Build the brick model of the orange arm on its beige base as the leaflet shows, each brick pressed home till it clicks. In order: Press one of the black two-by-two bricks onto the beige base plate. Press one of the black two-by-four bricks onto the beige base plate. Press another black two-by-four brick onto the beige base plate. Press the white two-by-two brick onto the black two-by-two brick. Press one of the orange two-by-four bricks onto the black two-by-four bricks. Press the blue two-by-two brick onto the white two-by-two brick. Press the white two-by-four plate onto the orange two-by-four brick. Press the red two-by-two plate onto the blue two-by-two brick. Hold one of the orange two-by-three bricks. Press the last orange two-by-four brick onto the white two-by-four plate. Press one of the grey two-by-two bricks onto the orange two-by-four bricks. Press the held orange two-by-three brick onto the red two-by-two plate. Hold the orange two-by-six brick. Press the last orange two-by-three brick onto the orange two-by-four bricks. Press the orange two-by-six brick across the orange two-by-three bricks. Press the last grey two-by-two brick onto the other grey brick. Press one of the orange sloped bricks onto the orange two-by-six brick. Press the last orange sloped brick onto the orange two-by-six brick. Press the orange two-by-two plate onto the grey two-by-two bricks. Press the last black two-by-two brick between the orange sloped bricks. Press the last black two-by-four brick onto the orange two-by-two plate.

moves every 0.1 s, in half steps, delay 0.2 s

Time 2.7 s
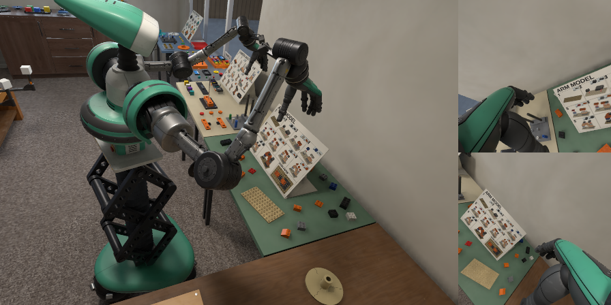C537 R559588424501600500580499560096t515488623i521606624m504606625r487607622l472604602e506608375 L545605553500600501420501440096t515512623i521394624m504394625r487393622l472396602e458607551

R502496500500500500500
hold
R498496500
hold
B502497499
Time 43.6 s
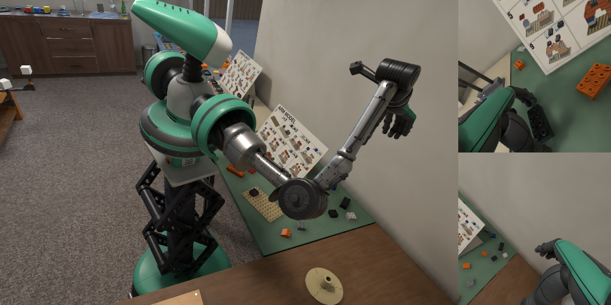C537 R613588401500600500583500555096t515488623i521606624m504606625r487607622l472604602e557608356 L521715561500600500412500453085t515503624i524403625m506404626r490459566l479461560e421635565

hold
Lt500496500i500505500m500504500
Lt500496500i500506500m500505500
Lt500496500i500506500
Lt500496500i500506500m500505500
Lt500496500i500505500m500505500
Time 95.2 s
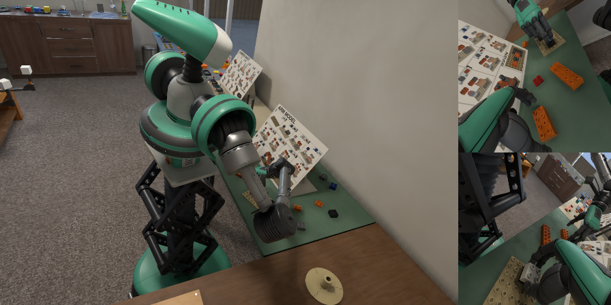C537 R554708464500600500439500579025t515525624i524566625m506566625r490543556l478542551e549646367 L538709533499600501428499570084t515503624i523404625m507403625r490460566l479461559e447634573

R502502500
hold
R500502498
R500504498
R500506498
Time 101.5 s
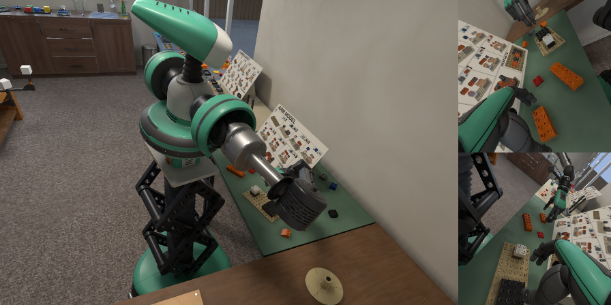C537 R571692447495600499470500596050t515514624i524579626m506579625r490540566l479539559e558603357 L538709532499600501428499570084t515503624i523404625m507403625r490460566l479461559e447634573

R550482448498528502500
R554480439499532504500
R556478439499534504500
R558480445499534504500
R559484449499534506500
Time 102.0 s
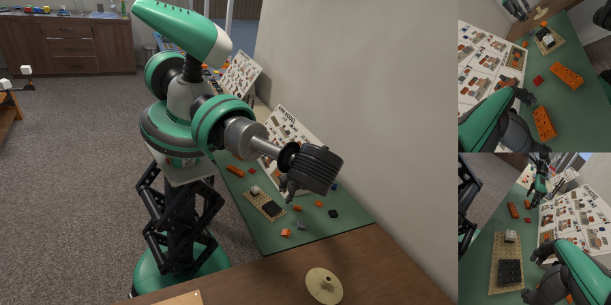C537 R584687433492600500499500600050t515514624i524579626m506579625r490540566l479539559e556585358 L538709532499600501428499570084t515503624i523404625m507403625r490460566l479461559e447634573

R557488449499532506500e478500484
R557488451499532506500
R558490455501534506500e485510487
R556492457502534508500
R557492459502532508500e492516490
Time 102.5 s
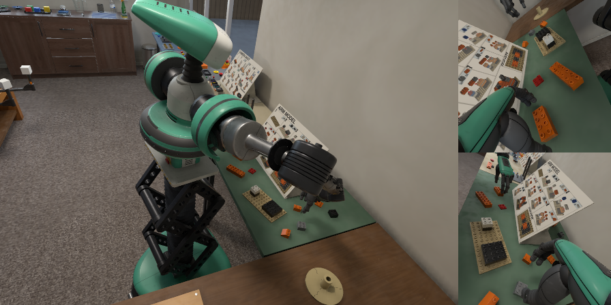C537 R600684420486599504530500595050t515514624i524579626m506579625r490540566l479539559e550584354 L538709532499600501428499570084t515503624i523404625m507403625r490460566l479461559e447634573

R556490457501532506500
R556490457503532505500
R558490457503534505500e497516495
R556490457503534505500
R552488458503532505500
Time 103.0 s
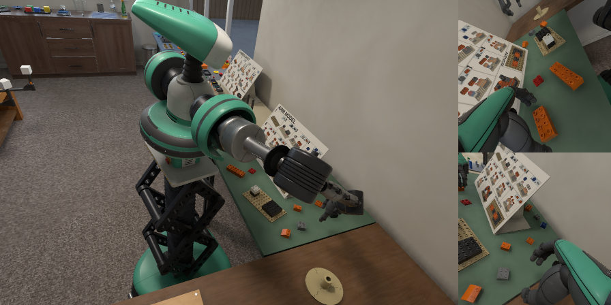C537 R614682409482598511555500584050t515514624i524579626m506579625r490540566l479539559e549588352 L538709532499600501428499570084t515503624i523404625m507403625r490460566l479461559e446634573

R545488462503528503500e497510495
R538492467503524503500
R529494475502520502500
R523498483500514502500
R514498491500508500500
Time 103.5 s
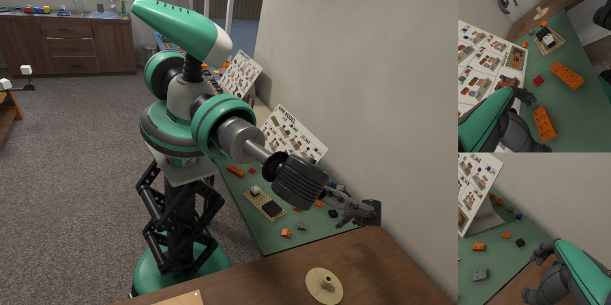C537 R625679400482596519574500567050t515514624i524579626m506579625r490540566l479539559e549591351 L538709533499600501428499570084t515503624i523404625m507403625r490460566l479461559e447634573

hold
hold
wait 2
L500502500
L500506500
L500508500
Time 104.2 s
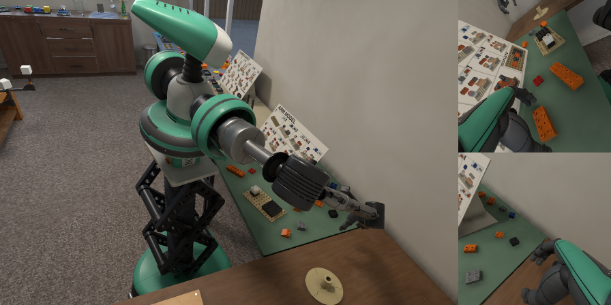C537 R627679399483596520576500565050t515514624i524579626m506579625r490540566l479539559e549591352 L538709532499600501428499570084t515503624i523404625m507403625r490460566l479461559e447634573

L502510498
L502512498500500498500
L502512498
L500510498
L500510500
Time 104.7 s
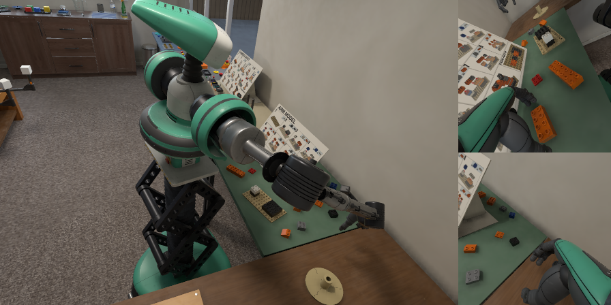C537 R627679399483596520576500565050t515514624i524579626m506579625r490540566l479539559e549591352 L538712532500600501428499570084t515503624i523404625m507403625r490460566l479461559e447635572

L500512500
L500510500
L500508500500500498500
hold
hold
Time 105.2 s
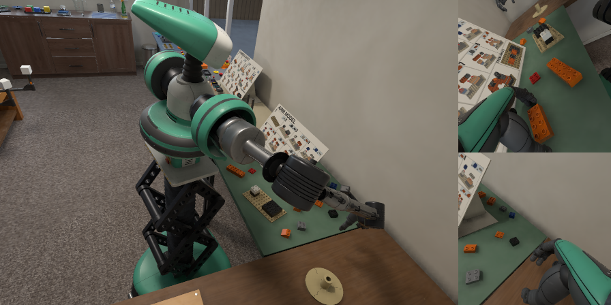C537 R627679399483596520576500565050t515514624i524579626m506579625r490540566l479539559e549591352 L538715532500600501428500570084t515503624i523404625m507403625r490460566l479461559e447636572

hold
L500500500t500495500i500505500m500505500
hold
Lt500495500i500505500m500506500
Lt500495500i500505500m500505500
Lt500495500i500506500m500505500
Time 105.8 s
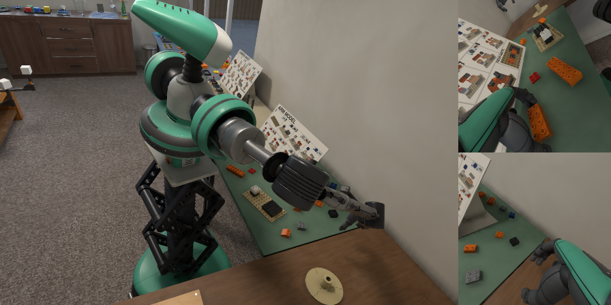C537 R627679399483596520576500565050t515514624i524579626m506579625r490540566l479539559e549591352 L538715532501600501428500570075t515498624i523408625m507408625r490460566l479461559e447636572

Lt500495500i500505500m500505500
Lt500495500i500505500m500505500
Lt500496500i500505500m500505500
Lt500501500i500501500m500505500
Lt501491500i500504500m500503500
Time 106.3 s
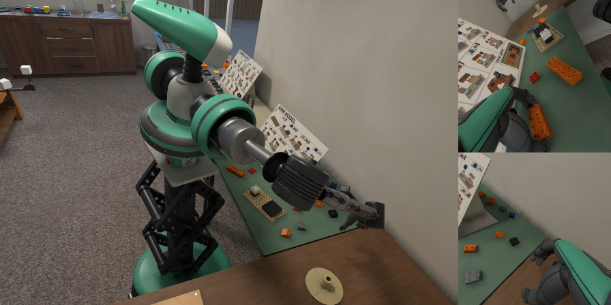C537 R627679399483596520576500565050t515514624i524579626m506579625r490540566l479539559e549591352 L538715532501600501428500570061t515492624i523416625m507416625r490460566l479461559e447636572

Lt501478498i499509500m500508499r500500497l500500498
Lt502466494i499515498m499513497l501500497
Li499516498m499514497r500500497
Lt502467493i499518497m499517496r500500497l501499497
Li499518498r500500497
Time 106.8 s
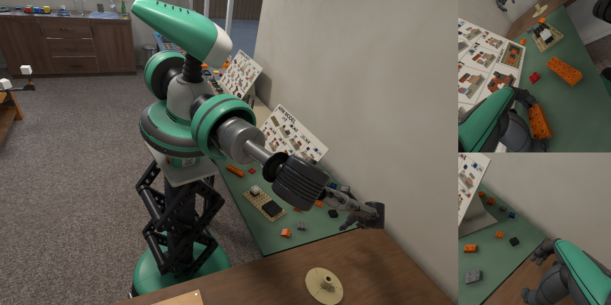C537 R627679399483596520576500565050t515514624i524579626m506579625r490540566l479539559e549591352 L538715532501600501428500570058t515489624i523417625m506417625r490460563l479461557e447636572

Lr500500497l500500498
Lr500499497l500500498
L500496500
L500486502r500499497l500499498
L502476500
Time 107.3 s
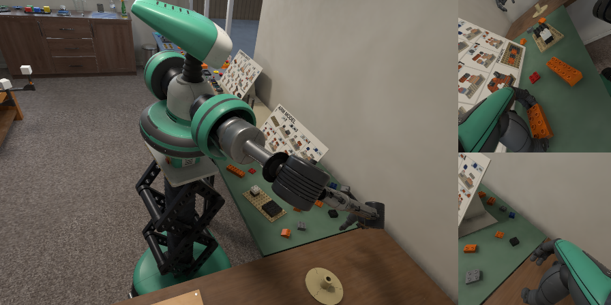C537 R627679399483596520576500565050t515514624i524579626m506579625r490540566l479539559e549591352 L538715532501600501428500570058t515489624i523417625m506417625r490459558l479460553e447636572

L502470489
L504466479r500499499l500499499
L511462465
L517464447498502500500
L521470428498504500500
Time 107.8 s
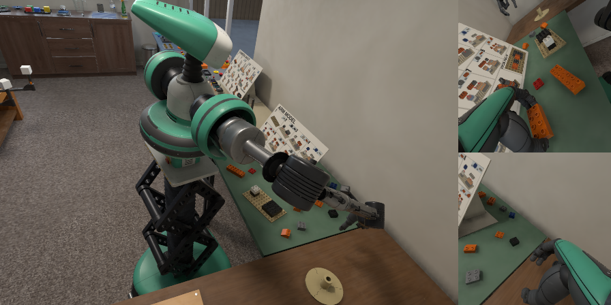C537 R627679399483596520576500565050t515514624i524579626m506579625r490540566l479539559e549591352 L540707528501600501428500570058t515489624i523417625m506417625r490458556l478458551e448635572

L527476416500504500500
L530478410500504500500
L531478405500504500500
L532480403500504500500e570524475
L532482403500504500500
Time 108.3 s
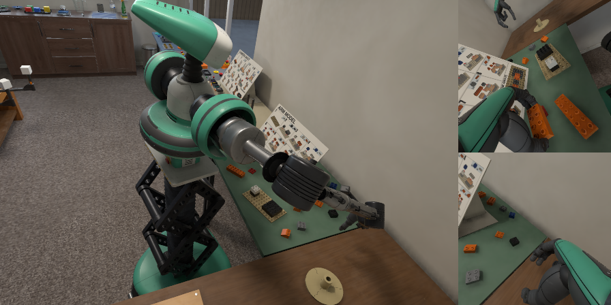C537 R627679399483596520576500565050t515514624i524579626m506579625r490540566l479539559e549591352 L547700505500600500431500572058t515489624i523417625m506417625r490458556l478458551e461641568

L533484405500504500500
L533488405500504500500
L533490405500504498500
L533492405500506498500
L534496409500506498500
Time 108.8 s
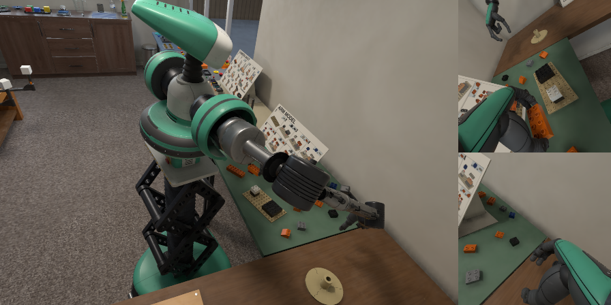C537 R627679399483596520576500565050t515514624i524579626m506579625r490540566l479539559e549591352 L557697477500600500434500575058t515489624i523417625m506417625r490458556l478458551e481647557

L536498410500504500500
L538500410500504500500
L539504416500504498500
L537508427500504498500
L532514440e537498445
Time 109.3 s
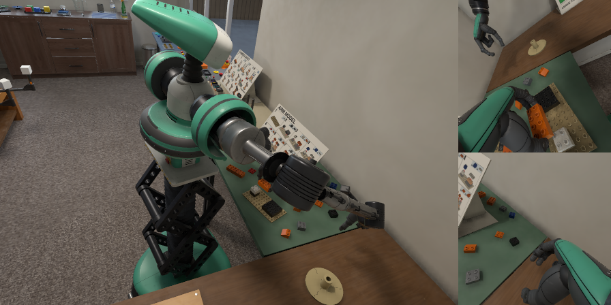C537 R627679399483596520576500565050t515514624i524579626m506579625r490540566l479539559e549591352 L567697453500600501438499578058t515489624i523417625m506417625r490458556l478458551e497650539

L524522452500502498500
L517528464e520494469
L509528478e517490484
L508522490
L503518497
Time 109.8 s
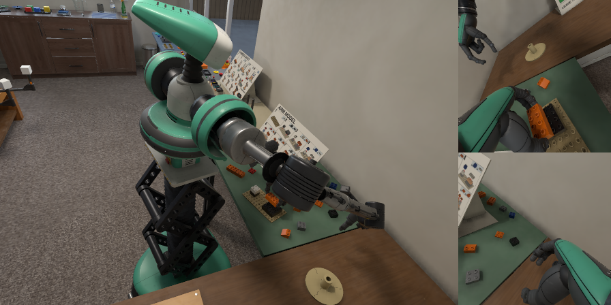C537 R627679399483596520576500565050t515514624i524579626m506579625r490540566l479539559e549591352 L572704442500600501439499579058t515489624i523417625m506417625r490458556l478458551e505649527

L500512498
hold
hold
hold
hold
hold
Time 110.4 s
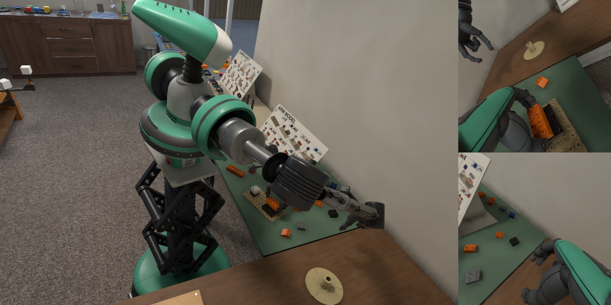C537 R627679399483596520576500565050t515514624i524579626m506579625r490540566l479539559e549591352 L572706442500600500439500579058t515489624i523417625m506417625r490458556l478458551e505650526

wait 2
L500500500
L500504500
L498506498
L498506498
L500504498
L502504498
hold
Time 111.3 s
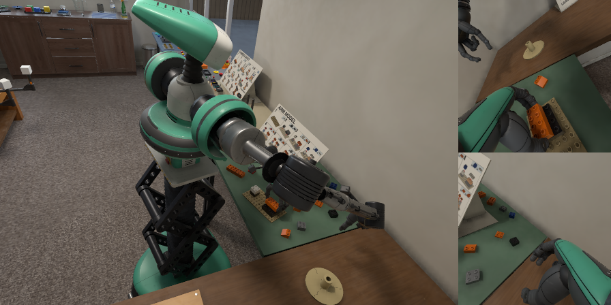C537 R627679399483596520576500565050t515514624i524579626m506579625r490540566l479539559e549591352 L572707441500600500439500579058t515489624i523417625m506417625r490458556l478458551e505650526

L500504500
L500504502
L500504502
L500504502
L500506500
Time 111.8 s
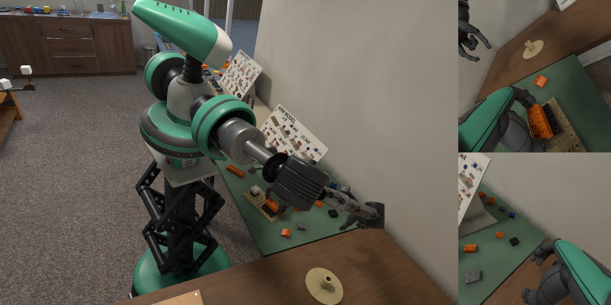C537 R627679399483596520576500565050t515514624i524579626m506579625r490540566l479539559e549591352 L572708441500600500439500579058t515489624i524417625m506417625r490458556l478458551e505650525

hold
L498508500
L498510500t501467494m501516497r499499499
L498512500
L498514500
L498516500
hold
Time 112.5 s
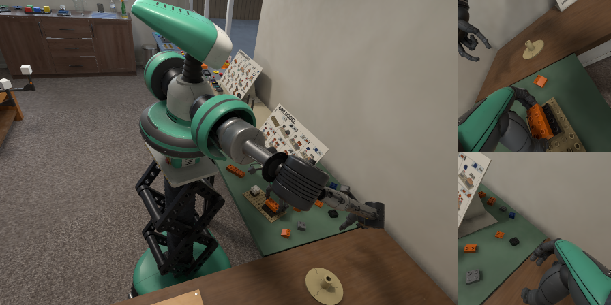C537 R627679399483597520576500565050t515514624i524579626m506579625r490540566l479539559e549591352 L572708441501600500438501579058t514490624i524418625m507418625r490457556l478458551e504651525

L498518500500502502500
hold
L498520502t503466493m499515497
L498522502
L498522500
L500524500
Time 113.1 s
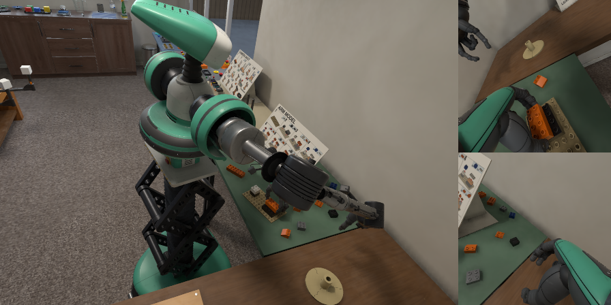C537 R627679399483597520576500565050t515514624i524579626m506579625r490540566l479539559e549591352 L573709441501600500439501579058t514491624i524418625m507418625r490457556l478458551e504651525

L498522500
hold
L497522503
L497524503
L497526503
L498528502
L498528502
